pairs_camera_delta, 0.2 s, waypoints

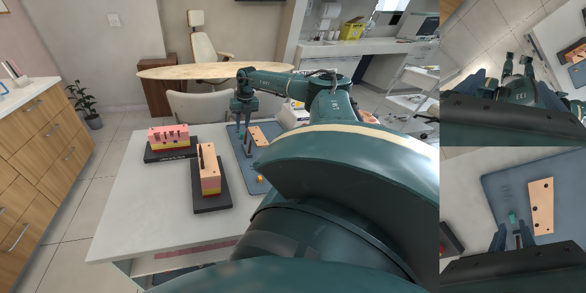R 99 -95 763, 0 77 64, 99 -11 12, 28. L -260 21 -44, 0 77 64, 62 -51 60, 110. Base. Head -52 40. Camera 1375, 0 -77 -64

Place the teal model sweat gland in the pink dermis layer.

R: position x=+0 y=+8 z=+5 rotation rx=+0.0 ry=-0.1 rz=-0.1 | base forward=+0 left=+0 turn_left=+0.0
